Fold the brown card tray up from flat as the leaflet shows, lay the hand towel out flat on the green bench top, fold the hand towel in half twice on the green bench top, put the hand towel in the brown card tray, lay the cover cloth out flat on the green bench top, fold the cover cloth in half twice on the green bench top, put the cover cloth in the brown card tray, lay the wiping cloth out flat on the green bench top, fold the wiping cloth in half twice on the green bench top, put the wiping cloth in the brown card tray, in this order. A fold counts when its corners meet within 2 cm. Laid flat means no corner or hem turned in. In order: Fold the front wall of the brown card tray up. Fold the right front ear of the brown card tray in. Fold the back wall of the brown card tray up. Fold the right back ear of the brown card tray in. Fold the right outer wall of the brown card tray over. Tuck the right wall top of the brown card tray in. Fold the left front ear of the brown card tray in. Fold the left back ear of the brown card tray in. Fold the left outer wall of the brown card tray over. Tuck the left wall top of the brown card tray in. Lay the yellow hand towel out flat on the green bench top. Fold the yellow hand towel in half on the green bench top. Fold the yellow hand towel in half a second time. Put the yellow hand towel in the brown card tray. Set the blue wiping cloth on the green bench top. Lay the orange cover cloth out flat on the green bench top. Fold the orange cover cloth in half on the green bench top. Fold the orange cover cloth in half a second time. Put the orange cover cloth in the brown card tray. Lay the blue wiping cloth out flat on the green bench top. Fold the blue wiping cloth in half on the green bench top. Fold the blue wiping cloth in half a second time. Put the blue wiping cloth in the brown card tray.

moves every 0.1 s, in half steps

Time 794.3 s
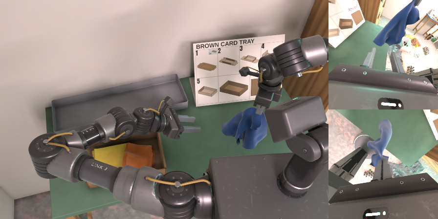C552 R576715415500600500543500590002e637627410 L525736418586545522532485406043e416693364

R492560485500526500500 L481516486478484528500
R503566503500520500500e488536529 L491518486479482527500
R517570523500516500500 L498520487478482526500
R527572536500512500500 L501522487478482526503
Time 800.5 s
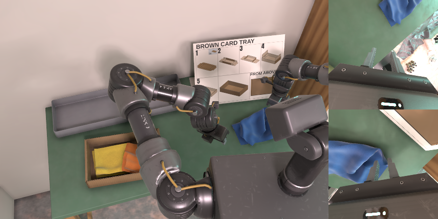C552 R619792476500600500560500580024e649691432 L548762418535592517578481440040e466678417

R500470497500508500500 L512506505503510505500
R503468497500508500505 L510508506503510505500
R501468498500510500503 L510510506503512505503
R501470498500512500500 L512510508502514507500e522496508
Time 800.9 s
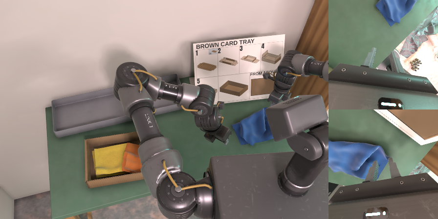C552 R619786475500600500565500576028e651687431 L551764419533593517574485434044e471679419

R501472498500512500500 L512510511502514507500
R504478495500514500500 L513510509503516508495
R504482495500516500500 L515512507503516508500
R504486495500518500500 L516512509503518508500
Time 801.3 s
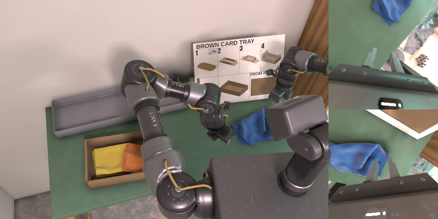C552 R620781475500600500572500569027e653684431 L554766421529594515567491426038e476678421

R502488494500520500500 L516512509503518508500
R505490491498524499506 L516514509503518508500
R508488488498526499504 L518514510503520508500
R507490485500530500500 L519514511503520508500
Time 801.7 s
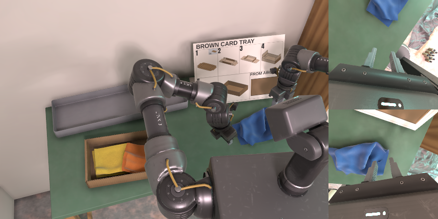C552 R621779473501600500583499556031e655683430 L557769423526596513556496417038e482679423

R509492484500532500500 L521512513503522508503
R510492482500534500500 L521514510502522510500
R509492481499536502500 L521516510502522510500
R507492480499538502500 L522516511502522510495
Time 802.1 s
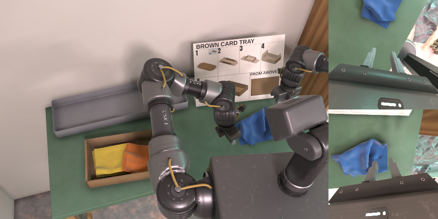C552 R623777469500600500594500534031e660683429 L561772425521597511543501410041e490680424

R510494479500538500500 L521516513502524510500
R510496479500538500504 L521516513502524510500
R511498478500540500500 L518516513502524510504
R508498478500538500500 L519514511502522510500
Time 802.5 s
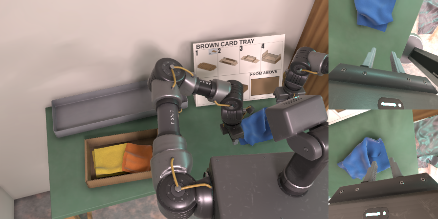C552 R625777465500600500600500507035e666684427 L565775428516598509527504404041e498681425

R508500478500538500497e517492493 L519514511501522508500
R507502480500536500500e512484495 L519514511502522507500
R508504478500534500500 L518514510502522507500
R507506480500534500500 L519514509499520507500
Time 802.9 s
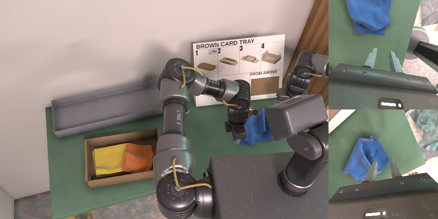C552 R626777462500600501599500485032e669683426 L569778430512599508513506401035e506681425

R509508481499532502500 L518514510499518507500
R507508485500530500500 L518512510500518506500
R507510482500530500500 L515512510500518506503
R503512481500528500500 L513512509500516506500
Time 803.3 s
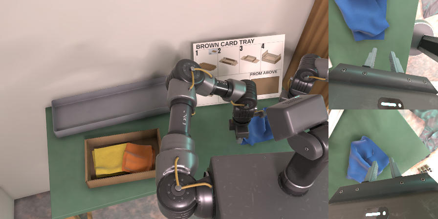C552 R628779457500600500592500461032e672685425 L573781432508600505498506400039e512682425

R505512485502526501500 L512510508500516506500
R506512487502524501500 L513510506500514506496
R506512487499522502500 L513508506499514504500
R503512487499520502500 L510508506499512504500
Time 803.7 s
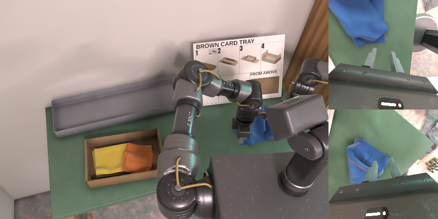C552 R629782455499600500584501446032e675688423 L575783434505600504488505401034e518683425

R503512487500520500500 L509506508499512504506
R504510490500518500500 L508506507499512504500
R504510490500516500500 L509506505500510503500
R504510490502514501500 L507506504500508503500
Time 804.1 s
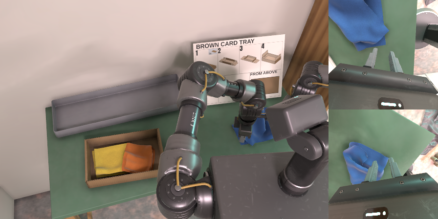C552 R630784453499600501577501436032e677690423 L577784435503600504480504402034e523684424

R501510490502514501500 L507504504499508502500
R502508491500512500500 L507504504497508503500
R501506493500512500500 L507506504500508503500
R501504496 L504504501500506503500
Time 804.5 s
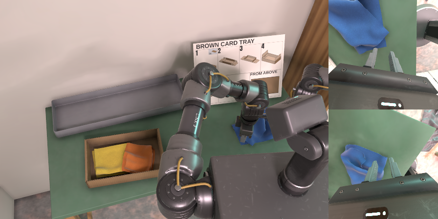C552 R630786451499600502571502429032e678692422 L578785436501600503475503403034e526684423

hold
hold
hold
R497508497 L500508500500494500500
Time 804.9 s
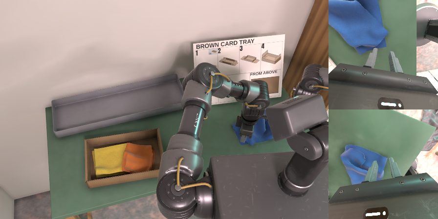C552 R630786451499600502571502429032e679692422 L578785436501600503474503403034e527684423

R495516493 L502518501500488500503
R491528492e490512505 L503530500500484500500
R490536494 L500536500500484500500e507526498
R491540495 L498540499500486500500
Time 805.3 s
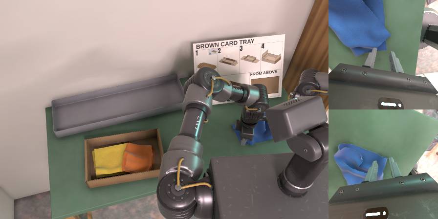C552 R629791450499600502571502429032e677695422 L579791436500600502484502401037e528689423

R495538496 L499538502501490498496
R498532496 L500534497
R498522499 L500524497
R498514499 L500512497500500500500
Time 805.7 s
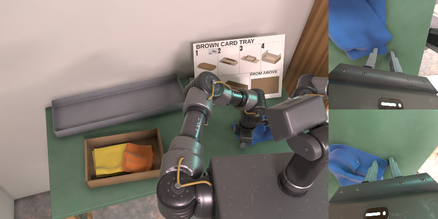C552 R628797449499600502571502429032e676699423 L579797436501600503488503401033e528694422

R500506500500500500496 L500504500500500500494
R500506500 L500506503
R499506502499500502490 L500506506499500502495
R497506503 L500506506
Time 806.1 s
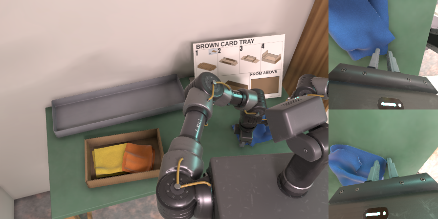C552 R627797449498600502571503429022e676699423 L579797436501600503488503401022e529694422

R496506505500500500495 L500506506500500500495
R495506506500500500500 L499506507
R496506505500500500495 L499508507500500500495
R495506506 L499508510
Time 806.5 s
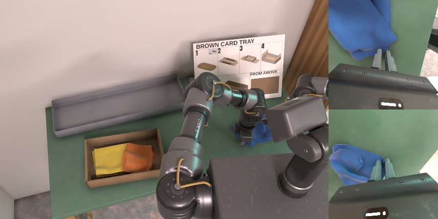C552 R627797450498600503571503429012e675699423 L579797437501600504488504401012e529694422

R496506505499500502496 L499508510502500501497
R495506506500500503500 L499508510503502500500
R496506505502500501495 L499508507503502500495
R496506507502500501500 L499508507502500501500
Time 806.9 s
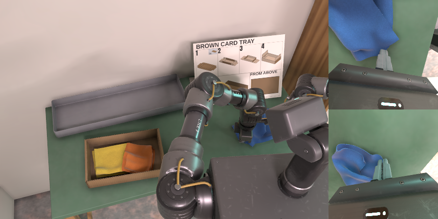C552 R626797451497600504571505429002e675700423 L579797438502600506488506401000e529694422

R498506506
R498506506
L499508504
hold
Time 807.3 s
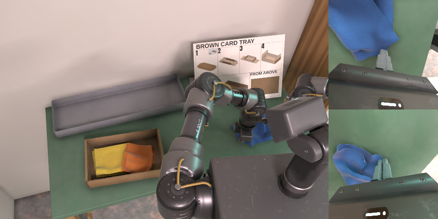C552 R626797451496600504570505429002e675700423 L579797439501600506488506401000e529694422

hold
hold
L499496504500500500507
L499486502500500500514
L498480499500496500500
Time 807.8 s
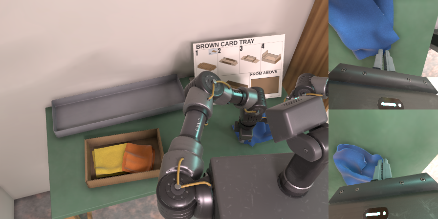C552 R625797452496600504570505429002e675700423 L579795439501600506488506401013e529693422

L497478492499492502526
L494482482497484503500
L494486476496480502500
L494492482497486500500
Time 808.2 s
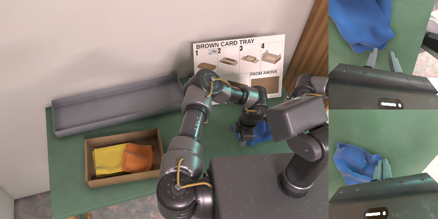C552 R625797452496600504570505429002e675700423 L578792435500600504499504400032e527691423

hold
hold
hold
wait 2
R500494500498500499500 L496494499498498499500
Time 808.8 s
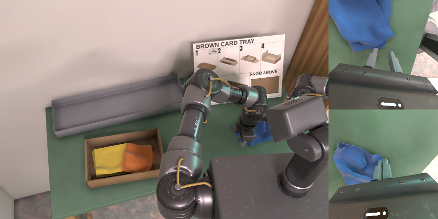C552 R625797452496600504570505429002e675700423 L578792435500600504500504400032e527690423

R498480499497500497500 L493486496498498496500
R497466500497500497500 L489480498500498494500
R497460500495500496500 L487478497499500492504
R498456499495502496500 L484476494501500490500
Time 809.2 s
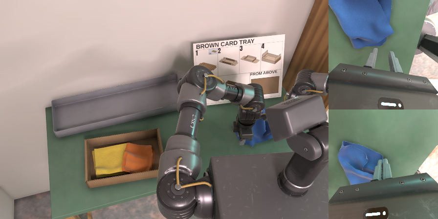C552 R625792452498600502570502429002e674696424 L576788434503600503501503400032e521688424

R498456499 L482474493499498489500
R497452497498502499500 L481470494499498489500
R497446497498504499500e497450503 L478466494499498486500
R494442498498506499500e492432503 L474464490501498480500
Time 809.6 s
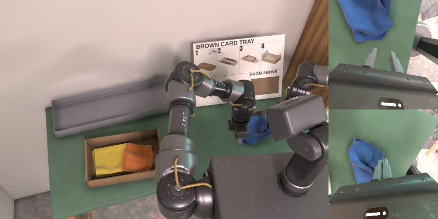C552 R625784451499600500569501428002e674689424 L573783433510599504502503400036e510684425

R491438498498508499500 L468462488503498476500
R489432498498510499500e493440499 L458456487504498471500
R487426499500512500500e490428496 L455448488503498469504
R487424497500514500500 L455448485505498464500
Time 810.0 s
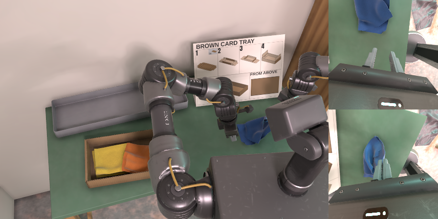C552 R623768451500600500564500423002e672675424 L565773431530595507505505400036e487682424

R484420494500514500500e488434492 L461448484504498461503
R481410497500516500500e486428488 L468446488503498460500
R483410496498516499500e480418483 L475448492502498462500
R482408493497516500500 L480452493502498462500
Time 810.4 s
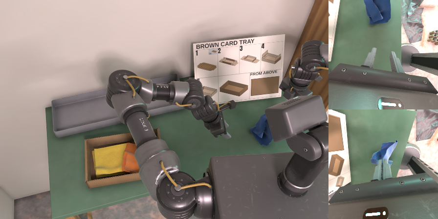C552 R620751450500600500555500417002e669661422 L558763428554584510508506401039e462685415

R484404491499514502500e483422477 L484450494503498460503
R484404488500514500500 L484452494503500460500
R484404488500516500500e478416468 L484454494503500460504
R482404490498516499500 L485456495503500460500
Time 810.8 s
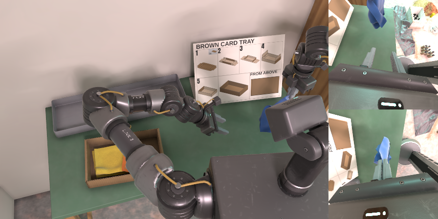C552 R616732448500600500546500411002e666645416 L554753427575566512510506401043e444692403

R481404491498514499500e473426464 L490458496502500462500
R484410491500512500500 L493458499502500462500
R487416491500512500500e478438462 L497458500502500462500
R488422492499510502500 L502460501502500464504
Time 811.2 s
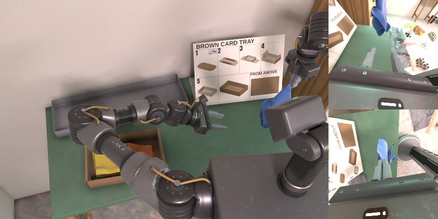C552 R613716447500600500539500408002e662632409 L552745427588547513512505401043e434700393

R485424493500510500500e472444462 L503462500503500466500
R487430494500508500500e470446461 L503466500502500467500
R488434495500508500500 L502470501501500469500
R491440495500508500500 L504474501501500472500
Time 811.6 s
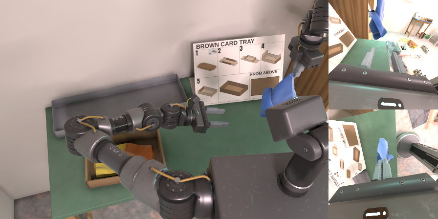C552 R610699445500600500532500405002e657622401 L553737427597523513513503401047e431706388

R494446495500506500500 L506476502501500474500
R497452497500504500500e477468472 L507478501500500476503
R498454496500504500500e472464465 L504480501500500479500
R497458495500504500500 L503480500500500482500e504516498
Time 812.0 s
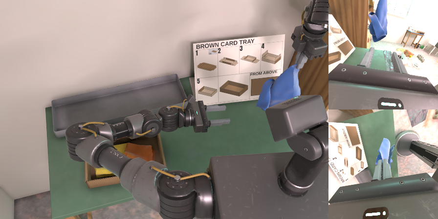C552 R609689444500600500529500404002e652615396 L554732427599506513513501401050e431712386

R494460495500504500500 L503482500500500482495
R494464498500504500500 L506484500500500482500
R496468499500504500500 L507488501500500484500
R498480499 L504492501
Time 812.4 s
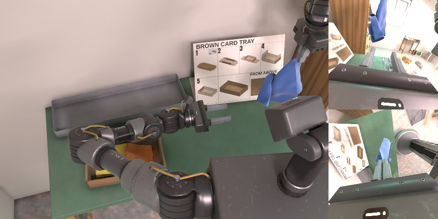C552 R608681444500600500526500403002e649612392 L555729427599494513513500401045e432716386

hold
hold
hold
hold
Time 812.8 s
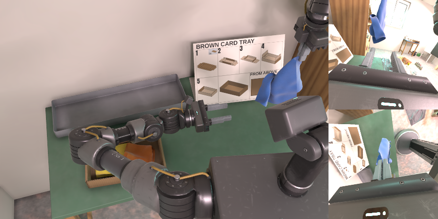C552 R608680443500600500526500403002e648611392 L555729427599493513513500401045e433716386

hold
hold
hold
hold
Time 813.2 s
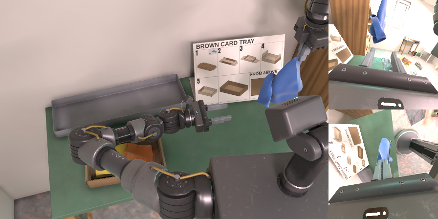C552 R608680444500600500526500403002e648611392 L555729427599493513513500401045e433716386

hold
hold
hold
hold
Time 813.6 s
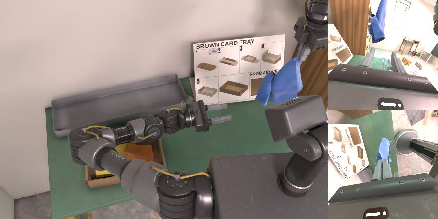C552 R608680444500600500526500403002e648611392 L555729427599493513513500401045e433716386

hold
hold
hold
hold
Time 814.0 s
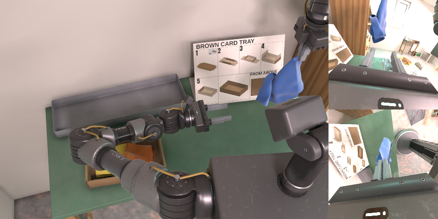C552 R608680444500600500526500403002e648611392 L555729427599493513513500401045e433716386

hold
hold
hold
hold
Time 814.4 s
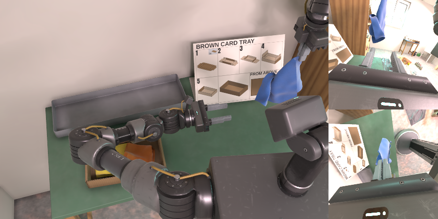C552 R608680444500600500526500403002e648611392 L555729427599493513513500401045e433716386

hold
hold
hold
hold
